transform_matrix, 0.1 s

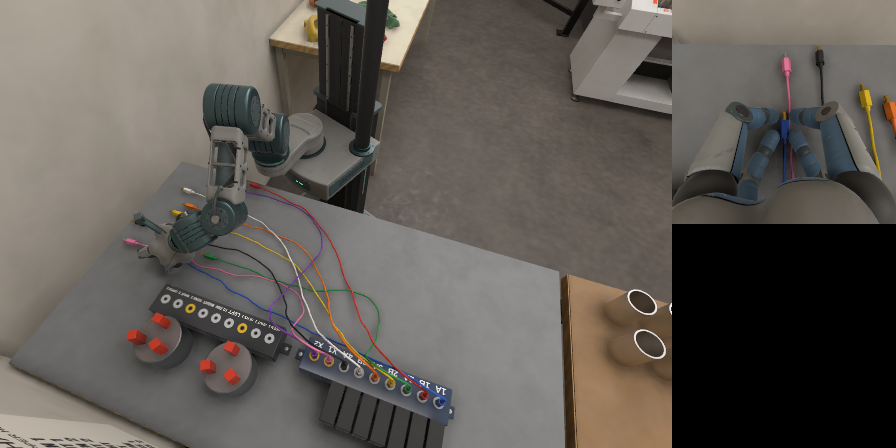R 626 41 28, 26 -62 -74, -86 21 -47, 26, tips 0 -23 158, 23 0 158, 0 23 158, -22 0 157. Base. Camera 644 662 806, -43 -36 -83, -67 74 2
matrix: -0.446 -0.856 0.262 0.626 -0.759 0.206 -0.618 0.041 0.475 -0.474 -0.742 0.028; gripper: 0.026; thumb: 0.000 -0.023 0.158; index: 0.023 0.000 0.158; middle: 0.000 0.023 0.158; ring: -0.022 0.000 0.157
base: 0.000 0.000 0.000

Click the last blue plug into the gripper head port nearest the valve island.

matrix: -0.445 -0.856 0.262 0.627 -0.760 0.207 -0.616 0.041 0.473 -0.474 -0.743 0.028; gripper: 0.024; thumb: 0.000 -0.020 0.157; index: 0.020 0.000 0.158; middle: 0.000 0.020 0.158; ring: -0.020 0.000 0.157
